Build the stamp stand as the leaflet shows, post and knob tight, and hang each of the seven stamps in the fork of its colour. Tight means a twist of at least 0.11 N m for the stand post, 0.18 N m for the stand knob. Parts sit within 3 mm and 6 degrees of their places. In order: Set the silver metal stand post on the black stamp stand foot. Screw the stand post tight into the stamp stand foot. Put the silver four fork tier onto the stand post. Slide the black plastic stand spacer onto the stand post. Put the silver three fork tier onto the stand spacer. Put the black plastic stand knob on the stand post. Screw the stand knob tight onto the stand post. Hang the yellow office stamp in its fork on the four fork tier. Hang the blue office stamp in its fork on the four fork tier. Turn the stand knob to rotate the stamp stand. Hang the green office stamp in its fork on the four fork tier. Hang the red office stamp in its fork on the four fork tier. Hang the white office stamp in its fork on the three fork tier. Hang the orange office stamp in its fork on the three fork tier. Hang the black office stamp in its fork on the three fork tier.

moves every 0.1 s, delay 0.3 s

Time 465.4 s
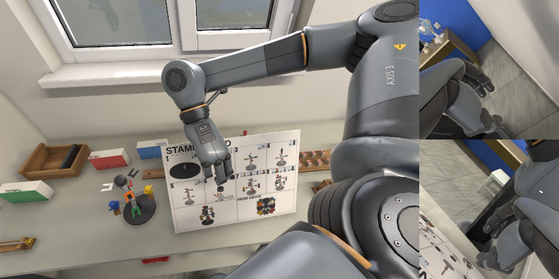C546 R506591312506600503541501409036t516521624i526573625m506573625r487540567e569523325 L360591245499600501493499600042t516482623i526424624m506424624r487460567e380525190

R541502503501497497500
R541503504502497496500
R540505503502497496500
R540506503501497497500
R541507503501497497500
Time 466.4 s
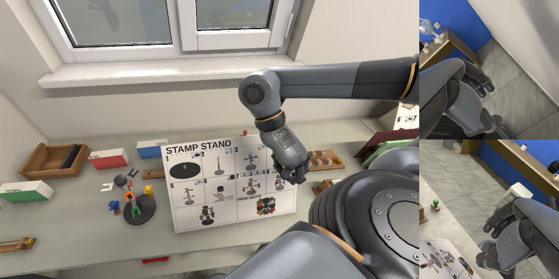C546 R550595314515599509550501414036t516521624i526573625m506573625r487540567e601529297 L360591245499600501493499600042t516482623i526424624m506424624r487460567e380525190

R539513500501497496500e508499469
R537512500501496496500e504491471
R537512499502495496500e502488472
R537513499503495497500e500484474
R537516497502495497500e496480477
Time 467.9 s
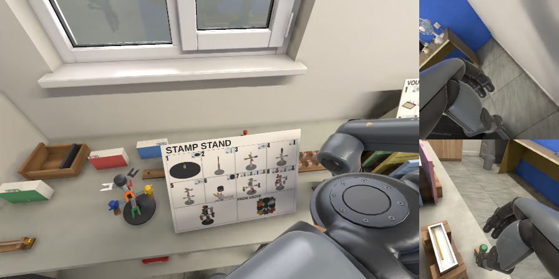C546 R608625309524593526573500431036t516521624i526573625m506573625r487540567e606519262 L360591245499600501493499600042t516482623i526424624m506424624r487460567e380525190

R504515494500495500500
R502509496
hold
hold
R499501500t500502500i500498500m500498500
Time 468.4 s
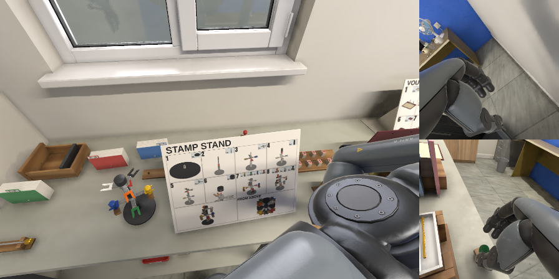C546 R612637304522593530580500441036t516521624i526573625m506573625r487540567e606519270 L360591245499600501493499600042t516482623i526424624m506424624r487460567e380525190

R499503500t501504499i500497499r500500499
R500505500500499499500t500501500i500498500r500500499
R501506500r500501500
R500508500500499500500r500500501
R499510500500499500500
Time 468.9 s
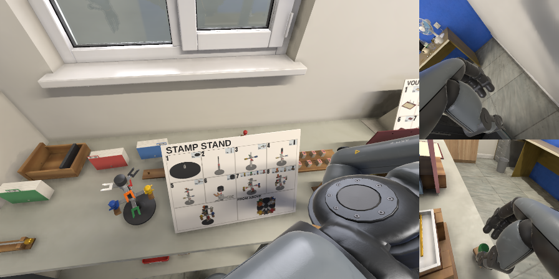C546 R612638304522593530580500441032t517523623i526571624m506571625r487540566e606520272 L360591245499600501493499600042t516482623i526424624m506424624r487460567e380525190

R499509500500498500500
R500507500
R500505500
R500504500
hold
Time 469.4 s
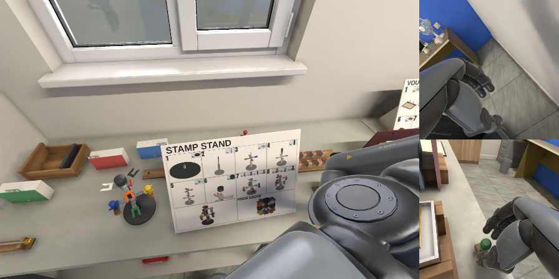C546 R612643304522593531582500443033t517522624i526571625m506571625r487540567e606522277 L360591245499600501493499600042t516482623i526424624m506424624r487460567e380525190

hold
hold
Rt500505500i499494500m500495500
hold
Rt500505500i499494500m500495500
Rt500504500i499494500m500495500
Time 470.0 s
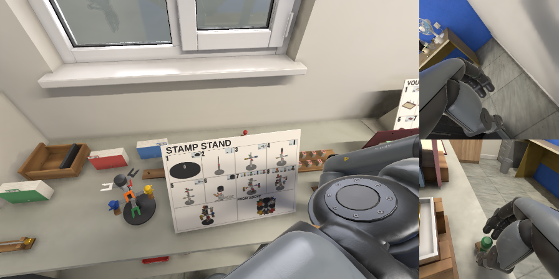C546 R612644304522593531582500443032t517522624i526571625m506571625r487540567e606523280 L360591245499600501493499600042t516482623i526424624m506424624r487460567e380525190

Rt500504500i499494500m500495500
Rt500504500i499494500m500495500
Rt500504500i499493500m500495500
Rt500499500i500498499m500495500
Ri500499499m500495500
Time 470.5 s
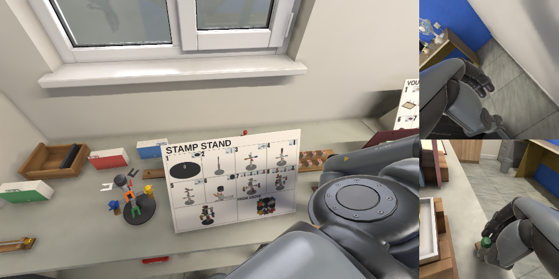C546 R612644304522593531582500443016t517529624i525561625m506562625r487540567e606523279 L360591245499600501493499600042t516482623i526424624m506424624r487460567e380525190

Rt501503500i500496499m500499500
Rt501509498i499493499m500499499r500500499
Rt501512497i499492498m500499498r500500497
Rt501510497m500497498
Rt501509498r500500497
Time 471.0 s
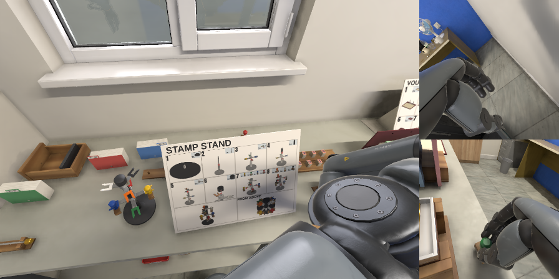C546 R612644304522593531582500443014t517528624i525559625m506558625r487540567e606523279 L360591245499600501493499600042t516482623i526424624m506424624r487460567e380525190

Rr500500497
Rt501510498r500500497
Rr500500497
Rr500500497
hold
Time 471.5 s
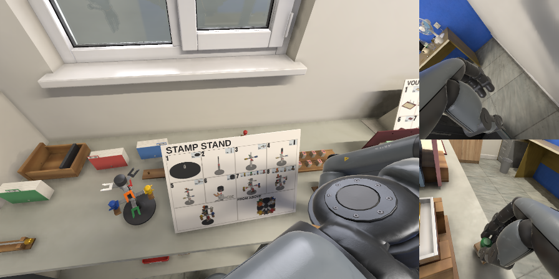C546 R612644304522593531582500443012t516529624i525559625m506557624r487540563e606523279 L360591245499600501493499600042t516482623i526424624m506424624r487460567e380525190

Rt502511497r500501497
hold
Ri499492497
Rr500501499
R500497500i499491497
R500492500t502511497r500501499
R500484500500501500500r500501499
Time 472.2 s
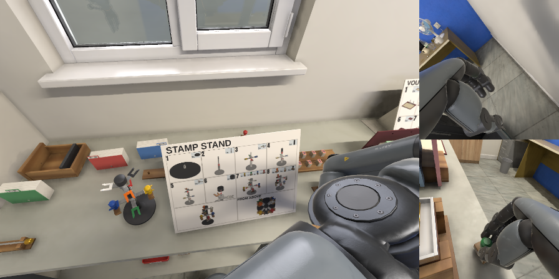C546 R612644304522593531582500443012t516530624i525559625m506557624r487541558e606523279 L360591245499600501493499600042t516482623i526424624m506424624r487460567e380525190

R500477500500502500500e500489473
R498471502499505500500t502512497
R495466506499509500500
R491465510499510501500e494488481
R487466512499510501500
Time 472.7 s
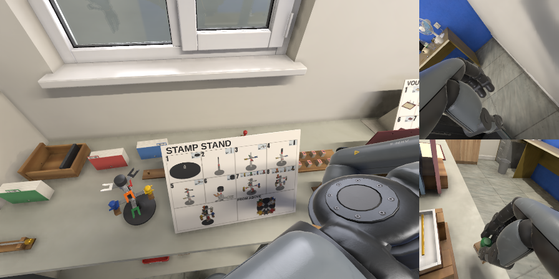C546 R612636304523593530581499441012t516530624i525559625m506557624r486543556e606520272 L360591245499600501493499600042t516482623i526424624m506424624r487460567e380526190

R483469512499509501500
R479473512498507502500
R475475510498506503500
R470477509498506503500
R466479508498506502500
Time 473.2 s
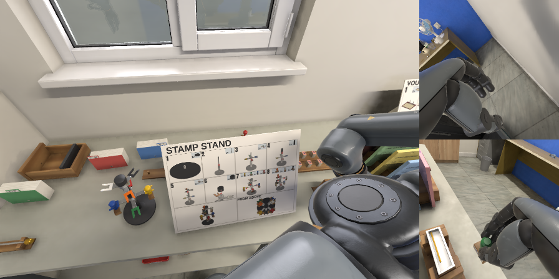C546 R605618309526594524569499428012t516530624i525559625m506557624r486543556e604515262 L360591245499600501493499600042t516482623i526424624m506424624r487460567e380525190

R463480508498505502500
R461482508498505503500
R461484506497506503500
R462487505498505503500
R463490504498504503500
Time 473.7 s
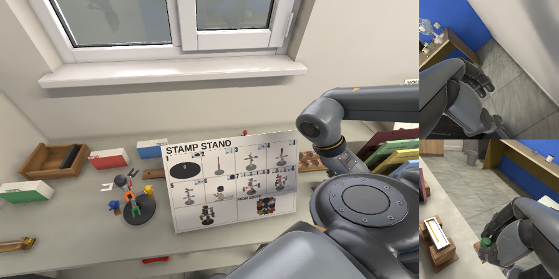C546 R587606313523596517561500421012t516530624i525559625m506557624r486543556e606518267 L360591245499600501493499600042t516482623i526424624m506424624r487460567e380525190

R463492503498504503500
R462493502498503502500
R462494502499502502500
R462494502499502503500
R461494501499502503500
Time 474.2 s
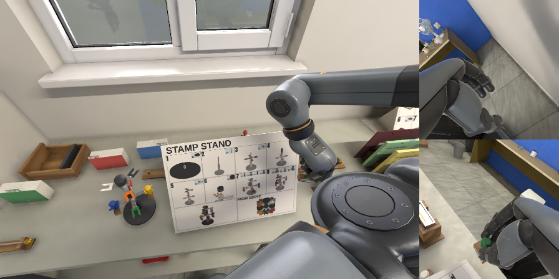C546 R566599316520597512554499416012t516530624i525559625m506557624r486543556e605523282 L360591245499600501493499600042t516482623i526424624m506424624r487460567e380525190

R460494500498502503500
R460495500498503503500
R461496499499503503500e479509531
R461496497499502503500
R461496495499502502500
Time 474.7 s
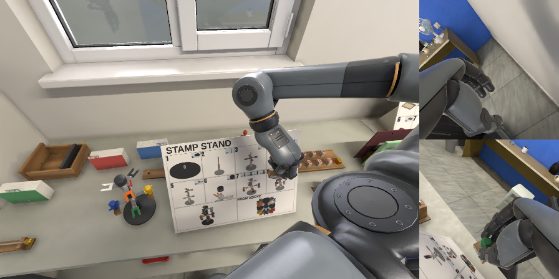C546 R544596316516598508550499414012t516530624i525559625m506557624r486543556e599530302 L360591245499600501493499600042t516482623i526424624m506424624r487460567e380525190

R461497494499502503500
R462498494499502503500e474506522
R463500493499501502500
R462501491500497501500
R462502489500494500500
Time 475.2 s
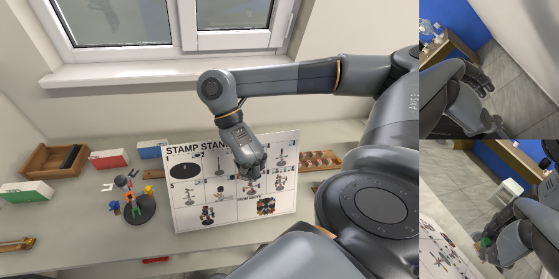C546 R522594314512599506547499412011t516530624i525559625m506557624r486543556e586536318 L360591245499600501493499600042t516482623i526424624m506424624r487460567e380525190

R463504488501492499500
R463505487502491499500t503512497i499490497
R463506486502491499500
R463508485501492499500
R464509485501492499500
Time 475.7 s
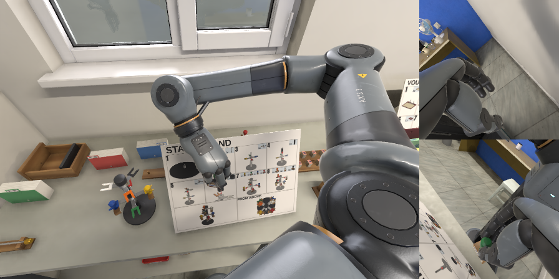C546 R502595309512599507554499416011t516530624i525559625m506557624r486543556e566540331 L360591245499600501493499600042t516482623i526424624m506424624r487460567e380525189

R465509486501491499500e453500502
R465510486501491499500e451494497
R466511485502491499500e452490493
R467512485503491499500
R467514485504490498500e453499487
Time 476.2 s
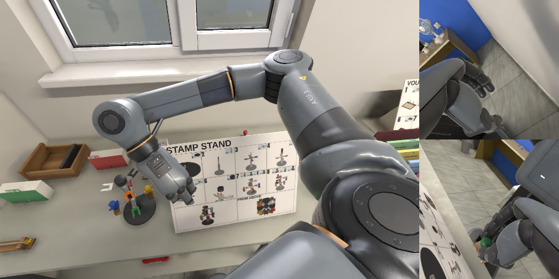C546 R481600301514598511568499426011t516530624i525559626m506557624r486543556e538544336 L360591245499600501493499600042t516482623i526424624m506424624r487460567e380526189

R467518484504489497500e448494480
R468521484505489497500
R470523484506489497500
R473525487505489498500e460505473
R478527492505489498500e465501472
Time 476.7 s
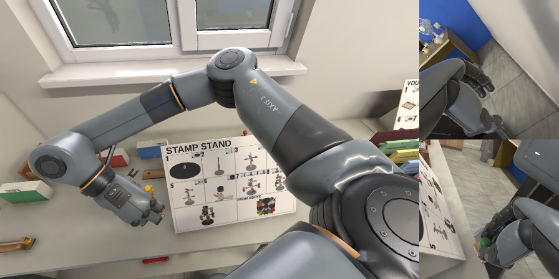C546 R463608293517596520580499440011t516530624i525559626m506557624r486543556e510541329 L360591245499600501493499600042t516482623i526424624m506424624r487460567e380525190

R483527499504491499500m500499500
R487525506503493500500
R491521510502495500500
R493516509501496500500
R496510506501497500500
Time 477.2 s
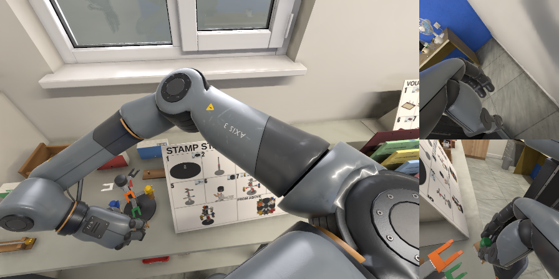C546 R450623290517593532590499456011t516530624i525559626m506557624r486543556e489545315 L360591245499600501493499600042t516482623i526424624m506424624r487460567e380525190

hold
hold
hold
hold
hold
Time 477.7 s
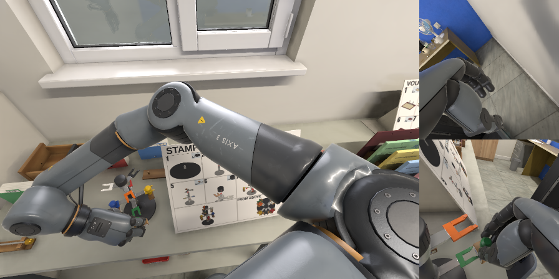C546 R447629293516592535592499461011t516530624i525559626m506557624r486543556e486549311 L360591245499600501493499600042t516482623i526424624m506424624r487460567e380525190

R499499501
R499498502
R499498503
R498498504
R497499504
R497500504
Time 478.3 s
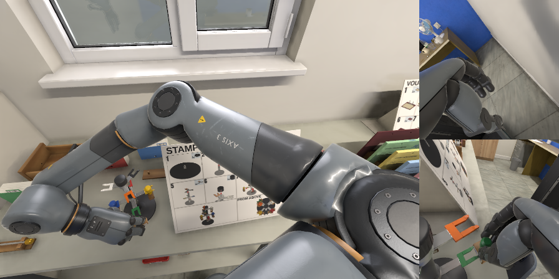C546 R447628294515592535592499461011t516530624i525559626m506557624r486543556e486549311 L360591245499600501493499600042t516482623i526424624m506424624r487460567e380525190

R497500505
R498500505
R498500504
R498500504
R498500503
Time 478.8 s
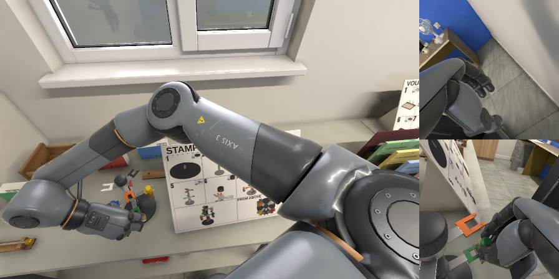C546 R445628296516593535592499461011t516530624i525559626m506557624r486543556e486549311 L360591245499600501493499600042t516482623i526424624m506424624r487460567e380525190

R499500502
hold
R500500501
hold
hold
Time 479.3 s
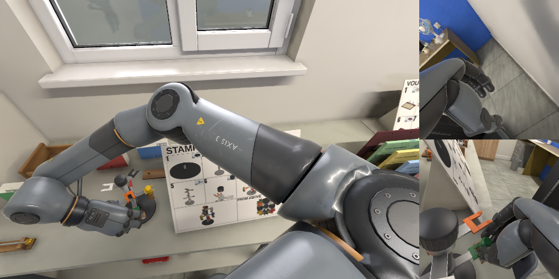C546 R444628298516593535592499461011t516530624i525559626m506557624r486543556e485549311 L360591245499600501493499600042t516482623i526424624m506424624r487460567e380525190

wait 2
R499500501
R499500502
R499500502
R499500503
R499500503
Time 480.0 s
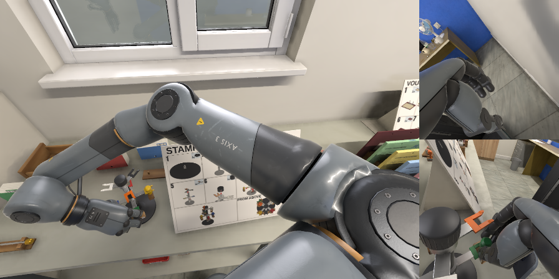C546 R444628298515592535592499461011t516530624i525559626m506557624r486543556e485549311 L360591245499600501493499600042t516482623i526424624m506424624r487460567e380525190

R499500503
R498500502
R499500502
R500501502
hold
